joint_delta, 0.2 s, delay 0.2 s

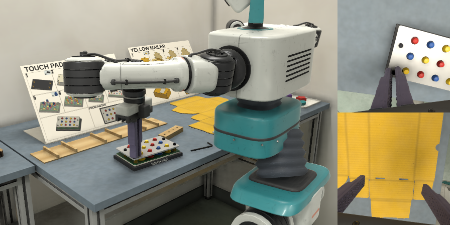R joints 103 82 -94 128 -83 96 -31, 332 -347 950, 0 0 -100, -97 23 0, 126. L joints 97 63 -105 134 87 -82 -100, 326 237 873, 0 0 -100, 16 -99 0, 8. Torso joints 336. Base. Camera -446 1027 1354, 60 -74 -30, -78 -63 0

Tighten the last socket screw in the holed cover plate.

R505499498499503502500500 L517495485499505505026497 T498 B500500500
